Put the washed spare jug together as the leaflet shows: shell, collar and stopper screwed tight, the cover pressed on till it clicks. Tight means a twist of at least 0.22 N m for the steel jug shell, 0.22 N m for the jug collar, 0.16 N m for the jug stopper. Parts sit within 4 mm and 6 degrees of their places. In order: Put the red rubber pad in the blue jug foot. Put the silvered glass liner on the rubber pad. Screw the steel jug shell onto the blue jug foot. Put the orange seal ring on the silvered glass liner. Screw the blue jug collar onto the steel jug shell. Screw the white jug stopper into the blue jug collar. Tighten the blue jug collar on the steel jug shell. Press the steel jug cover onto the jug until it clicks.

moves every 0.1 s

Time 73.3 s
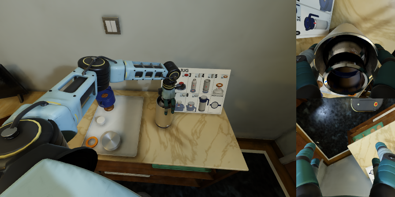C548 R609580250500600500417500556112t519434631i519566631m481566631r481434631e611523173 L527639361500600501518501402098t519559632i519445632m481441632r481559632e458565330 E534548

L497505499499530501500i501551496m502537503r502462503
L497505499499527500500i501551496m502537503r502462503
L497505499499522500500i501551496m502537503r502462503
L497505499499515501500i502551496m502537503r502462503
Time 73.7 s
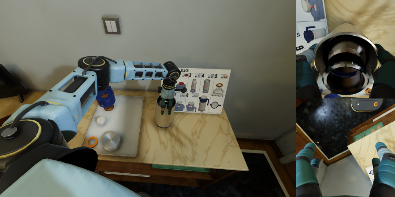C548 R609580250500600500417500556112t519434631i519566631m481566631r481434631e611523173 L527639361501600501489501401098t519559632i519445632m481441632r481559632e459565330 E534548

Li502551496m502537503r502462503
Li502551496m502537503r502462503
Li502551496m502537503r502462503
Li502551496m502537503r502462503
Li502551496m502537503r502462503
L496505499499501501500t498474504i502551496m502537503r502462503
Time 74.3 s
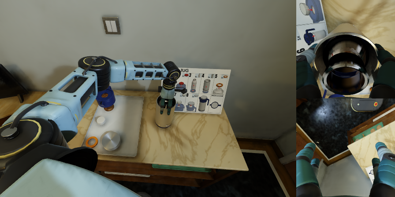C548 R609580250500600500417500556112t519434631i519566631m481566631r481434631e611523173 L527639361500600501484501401098t519559632i519445632m481441632r481559632e459565330 E534548

L497505500499504501500i502551496m502537503r502462503
L497505500499509501500i502551496m502537503r502462503
L496505500499515501500i502551496m502537503r502462503
L496505500499520501500i502551496m502537503r502462503
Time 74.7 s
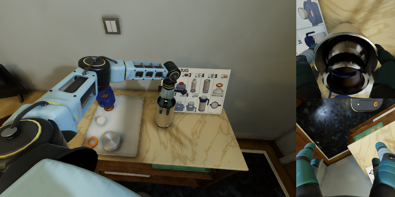C548 R609580250500600500417500556112t519434631i519566631m481566631r481434631e611523173 L527639361501600501473501404098t518559632i519445632m481441632r481559632e459565331 E534548

L496505500499523501500i502551496m502537503r502462503
L496505500499524501500i502551496m502537503r502462503
L496505500499521501500i502551496m502537503r502462503
L496505500499516501500i502551496m502537503r502462503
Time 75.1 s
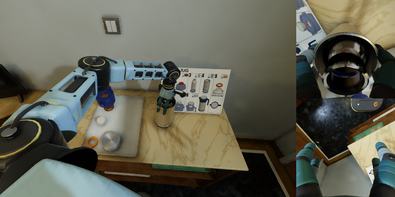C548 R609580250500600500417500556112t519434631i519566631m481566631r481434631e611523173 L526639361501600501449501414098t518559632i519445632m481441632r481559632e459565331 E534548

Li502551496m502537503r502462503
L496505500500504501500i502551496m502537503r502462503
Li502551496m502537503r502462503
Li502551496m502537503r502462503
L496505500499500501500i502551496m502537503r502462503
Li501551496m502537503r502462503
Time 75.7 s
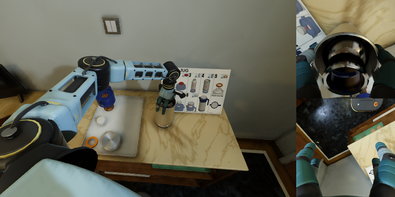C548 R609580250500600500417500556112t519434631i519566631m481566631r481434631e611523173 L526639361501600501444501417098t518559632i519445632m481441632r481559632e458565331 E534548

Li501551496m502537503r502462503
Li501551496m502537503r502462503
L496505500500502501500i501551496m502537503r502462503
L496505500500506501500i501551496m502536503r502462503
L496505500500512501500i501551496m502536503r502462503
L496505500499518501500i501551496m502536503r502462503
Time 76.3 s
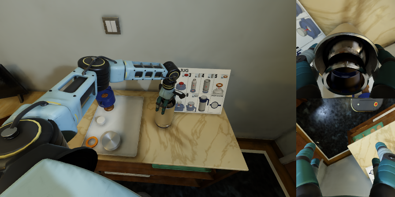C548 R609580250500600500417500556112t519434631i519566631m481566631r481434631e611523173 L526639361501600501439501421098t518559632i519445632m481441632r481559632e458565331 E534548

L496505500499521501500i501551496m502536503r502462503
L496505500500523501500i501551496m502536503r502462503
L496505500500521501500i501551496m502536503r502462503
L496505501500518501500i501551496m502536503r502462503
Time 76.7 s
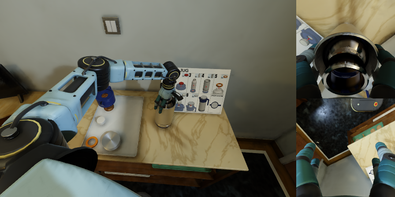C548 R609580250500600500417500556112t519434631i519566631m481566631r481434631e611523173 L526639361501600501421501438098t518559632i519445632m481441632r481559632e458565331 E534548

L497505501500512501500i501551496m502536503r502462503
Li501551496m502536503r502462503
Li501551496m502536503r502462503
Li501551496m502536503r502462503
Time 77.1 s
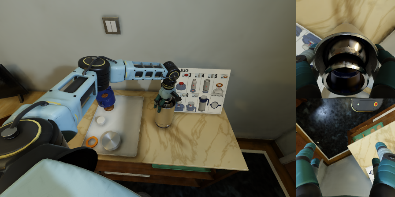C548 R609580250500600500417500556112t519434631i519566631m481566631r481434631e611523173 L526639361501600500415501447099t518560632i519444632m481440632r481559632e459565331 E534548

Li501551496m502536503r502462503
Li501551496m502536503r502462503
Lt499482504i501536501m501525504r501473504
L497504500t500495501i500510502m500507502r500492502
L497502500t500501500i500499500m500499500r500501500
L497500500500500501500t500503500i500497500m500498500r500503500
L498499501t500503501i500497501r500502501
L498498500i500499501m500501501
